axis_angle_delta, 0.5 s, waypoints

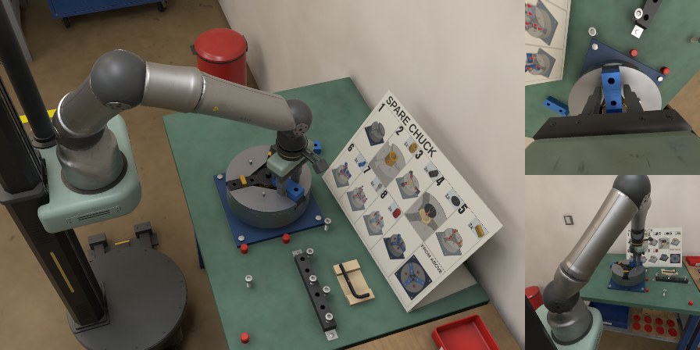R 475 -235 123, 0 0 -100, -87 -50 0, 40. Base. Camera 155 -968 1140, 21 59 -78, 95 -31 1

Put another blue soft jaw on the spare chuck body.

position: 0.8 1.3 4.0; rotation: -0.01 -0.01 1.00 2.7
base: 0.0 0.0 0.0
